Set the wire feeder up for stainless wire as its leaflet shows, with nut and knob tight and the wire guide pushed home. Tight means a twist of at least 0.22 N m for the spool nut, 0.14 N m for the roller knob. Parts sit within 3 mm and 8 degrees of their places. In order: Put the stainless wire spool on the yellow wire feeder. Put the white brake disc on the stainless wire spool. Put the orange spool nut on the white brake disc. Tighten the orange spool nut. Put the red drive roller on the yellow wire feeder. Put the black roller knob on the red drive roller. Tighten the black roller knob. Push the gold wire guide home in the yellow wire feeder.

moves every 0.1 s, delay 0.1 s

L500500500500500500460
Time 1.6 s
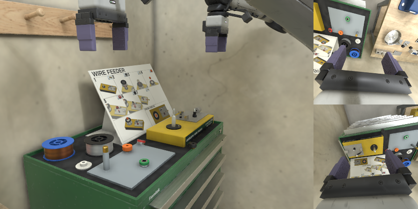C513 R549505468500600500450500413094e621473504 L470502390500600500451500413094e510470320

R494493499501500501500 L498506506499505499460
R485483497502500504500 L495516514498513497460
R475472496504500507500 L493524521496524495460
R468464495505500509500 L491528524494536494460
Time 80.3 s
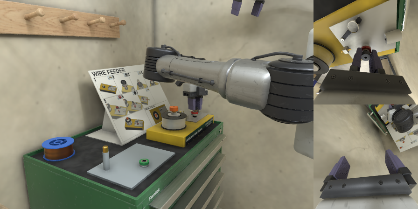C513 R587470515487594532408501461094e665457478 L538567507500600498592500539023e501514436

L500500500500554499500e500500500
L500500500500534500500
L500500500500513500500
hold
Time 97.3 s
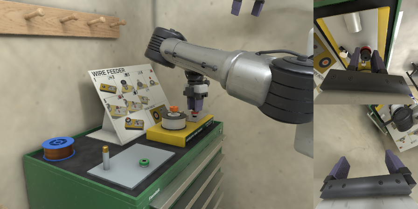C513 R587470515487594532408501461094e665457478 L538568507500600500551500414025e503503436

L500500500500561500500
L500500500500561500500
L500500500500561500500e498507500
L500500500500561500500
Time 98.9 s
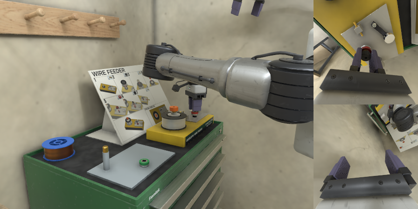C513 R587470515487594532408501461094e665457478 L538568507500600500479500598023e501512435

L500501500500562500500
L500501500500561500500
L500501500500561500500e499503499
L500501500500561500500
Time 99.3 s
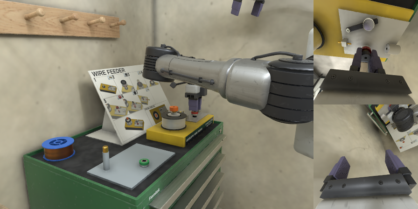C513 R587470515487594532408501461094e665457478 L538568507500600500571500570023e501514435

L500501500500561500500
L500501500500561500500e500502500
L500501500500557500500
L500501500500537500500
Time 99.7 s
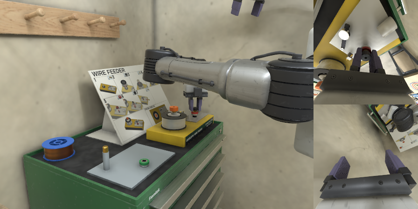C513 R587470515487594532408501461094e665457478 L538568507500600500600500500023e500515435

hold
hold
hold
L500501500500499500510
L500501500500494500508
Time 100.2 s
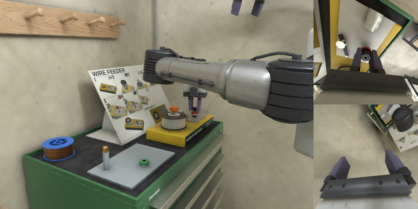C513 R587470515487594532408501461094e665457478 L538568507500600500595500468023e500515435

L500501500500474500500
L500501500500452500500e500495499
L500500500500441500500
L500498500500439500500
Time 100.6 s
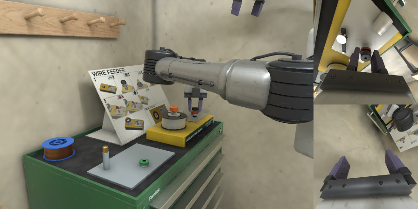C513 R587470515487594532408501461094e665457478 L538569507500600500600500503030e500515435

L500499500500439500500e500498500
L500500500500439500500
L500500500500439500500e500495499
L500500500500439500500
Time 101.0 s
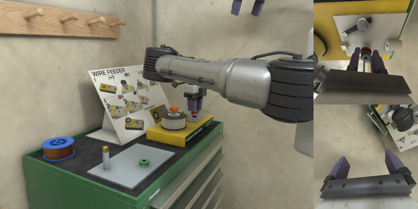C513 R587470515487594532408500461094e665457478 L538568507500600500560500580031e500514435

L500499500500440500500e500495499
L500500500500440500500
L500500500500439500500e502495502
L500500500499439500500
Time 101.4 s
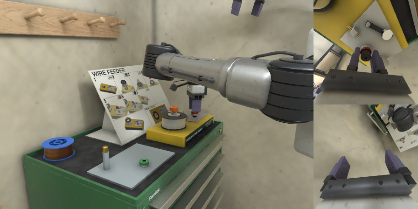C513 R587470515487594532408501461094e665457478 L538568507500600500476500597031e501512435

L500500500500439500500e501495500
L500500500500439500500
L500500500500440500500e501495500
L500500500500439500500
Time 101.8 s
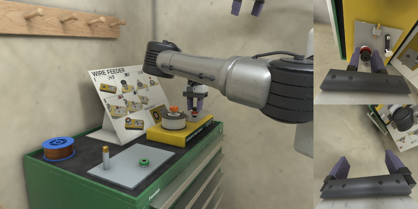C513 R587470515487594532408501461094e665457478 L538568507500600500409500542031e501510435

L500500500500439500500e501495500
L500500500500439500500
L500500500500439500500e502492500
L500500500500439500500
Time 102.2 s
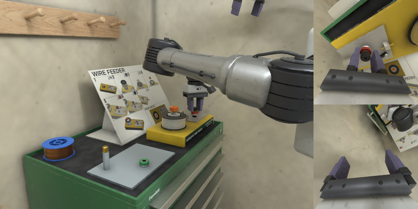C513 R587470515487594532408501461094e665457478 L538568507500600500410500456031e502508435

L500499500500440500500
L500500500500440500500e502494500
L500500500500439500500
L500500500500443500500e503492501
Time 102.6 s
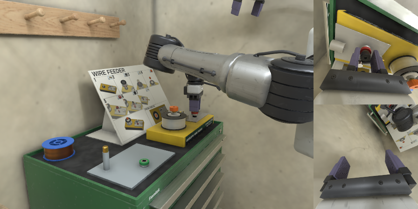C513 R587470515487594532408500461094e665457478 L538568507500600500478500402031e502506436

L500500500500464500500
L500499500500487500500
L500500500
hold
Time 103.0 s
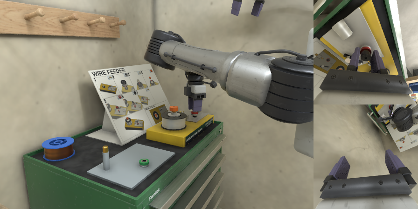C513 R587470515487594532408501461094e666457478 L538568507500600500532500405031e503503436

L500500500500500500483
L500500500500501500500
L500500500500506500500
L500500500500525500500
L500500500500546500500
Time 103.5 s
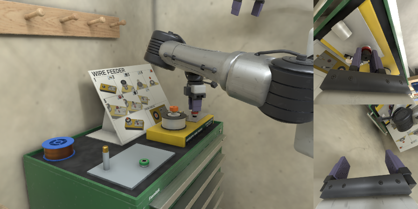C513 R587470515487594532408501461094e666457478 L538568507500600500517500401024e503504436

L500500500500557500500e498505499
L500500500500559499500
L500500500500558499500
L500500499500559500500e497505498
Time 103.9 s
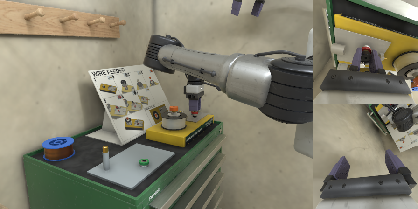C513 R587470515487594532408501461094e665457478 L538568507500600500438500422024e502507436

L500500499500559500500
L500500499500559500500e499503500
L500500499500558499500
L500500499500558499500
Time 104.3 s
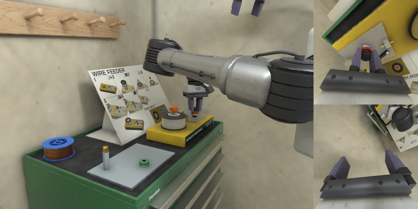C513 R587470515487594532408501461094e665457478 L538568507500600500400500496024e501509435

L500500499500559500500e499504500
L500500499500559500500
L500500499500559500500e500502501
L500500499500557500500
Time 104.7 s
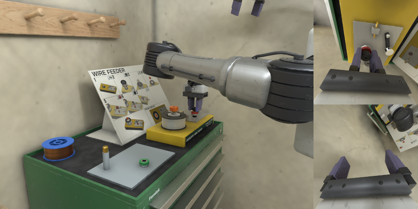C513 R587470515487594532408501461094e665457478 L538568507500600500424500565024e501511435

L499500499500551500500
L499500499500542500500
L500500500500532500500e500501500
L501500500500523500500
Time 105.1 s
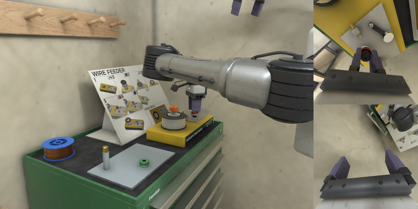C513 R587470515487594532408500461094e665457478 L538568507500600500487500599024e500513435

L501500500500512500500
hold
L501500500500501500500
hold
L501500500500502500500
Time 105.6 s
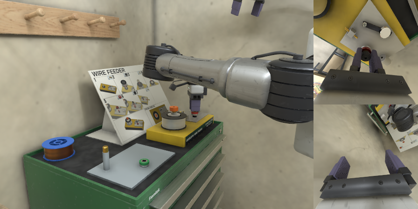C513 R587470515487594532408500461094e665457478 L538568507500600500498500600022e501513435

L500500500500507500500
L500500500500513500500
L500500499500516500500
L500500500500517500500
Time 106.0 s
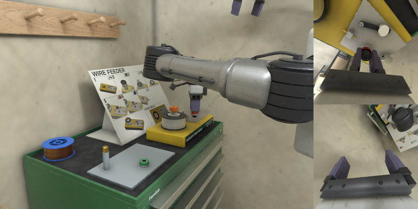C513 R587470515487594532408501461094e665457478 L538568507500600500512500599024e501513435

L500500500500517500500e501498501
L500500500500516500500
L500500500500511500500
hold
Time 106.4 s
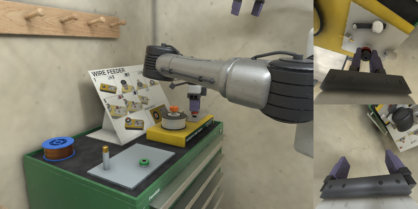C513 R587470515487594532408501461094e665457478 L538568507500600500531500595024e501513435

hold
L500500500500500500510
hold
hold
hold
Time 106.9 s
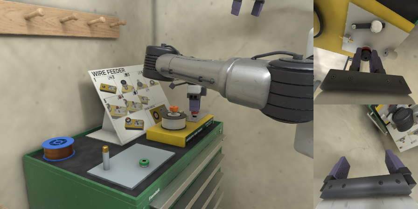C513 R587470515487594532408501461094e665457478 L538568507500600500532500595031e501513435

hold
hold
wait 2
L499487499501500500500
L495475498503501499500
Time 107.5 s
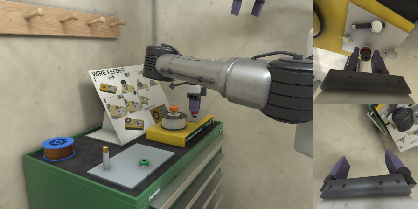C513 R587470515487594532408501461094e665457478 L538567507500600500532500595034e500512435

L485470492509504498500
L473474484517507497500
L463476480529512496500e447496439
L457476480539516495500
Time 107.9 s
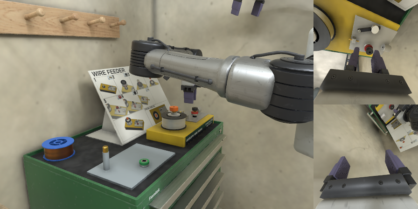C513 R587470515487594532408500461094e665457478 L528555502505597525541475587034e486508419

L458472482544517496500
L460467483547516498500
L462461481548514502500
L461457475548513506500
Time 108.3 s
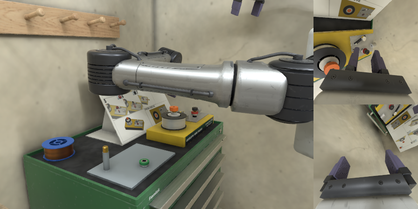C513 R587470515487594532408500461094e665457478 L513543495517567572556433549034e471514392

L460455466547511510500
L459455457546509514500
L461461449543508517500
L464468443540507519500
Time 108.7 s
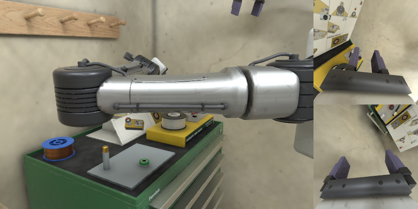C513 R587470515487594532408500461094e665457478 L497524479524512596572431491034e466521359

L466478437536506521500
L468488432533505522500
L470501429528505522500e518492448
Re501497500 L472512429523505522500e518489457
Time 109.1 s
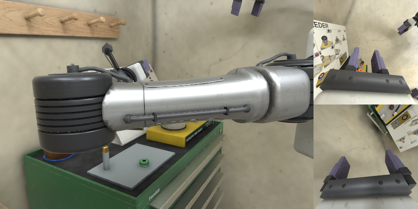C513 R587470515487594532408500461094e665457478 L483516451535473590586470458034e472521331

L472525433517505520500
L472536438512504518500
L473545445506504514500
L474554454499503510500
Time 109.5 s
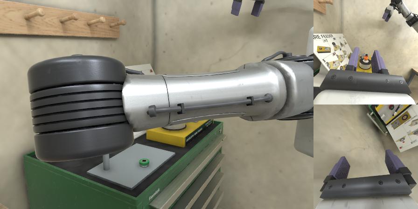C513 R587470515487594532408500461094e666457478 L471530420550467580586508449034e480516314

L475558469493501504500
L478558483489498500500
L485550494489498498500
L493540499491499497500
